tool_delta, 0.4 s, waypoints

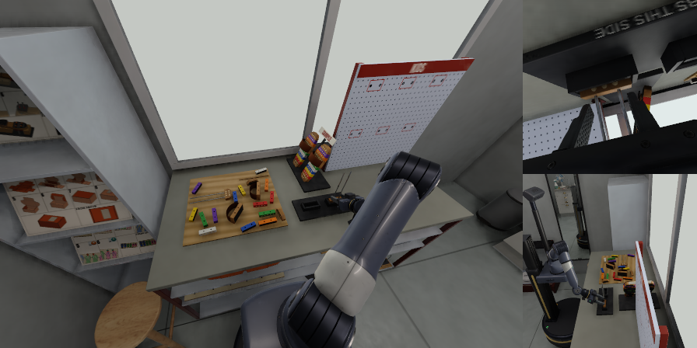R 399 707 580, -17 56 81, -98 1 -21, 50. Base. Head -12 43. Camera 781, 0 68 73, 100 0 0

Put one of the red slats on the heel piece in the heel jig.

R493520439492500472486 B500500500
